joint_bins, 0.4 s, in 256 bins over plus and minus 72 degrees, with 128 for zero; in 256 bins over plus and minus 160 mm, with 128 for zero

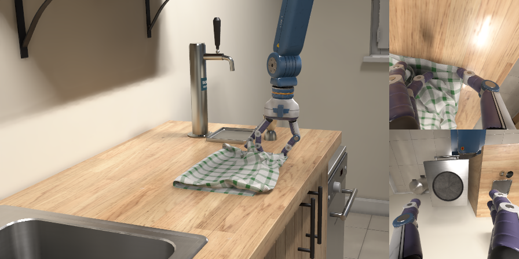R joints 165 1 84 -1 -79 -90, 532 -234 1334, 0 0 -100, 0 100 0, 126, tips 0 -75 146, 12 74 147, -12 74 147. L joints 130 25 116 -64 -16 52, 461 313 930, 5 1 -100, -98 -17 -5, 66, tips 0 13 146, 12 -90 138, -12 -49 146. Torso joints 838. Camera 76 1709 1340, 40 -88 -23, -91 -41 -4

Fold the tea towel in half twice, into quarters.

128 128 128 128 128 128 255 128 128 128 128 128 128 128 128 128 133 128 127 145 121 106 134 128 128 128 128 128 128 128 128 128 128
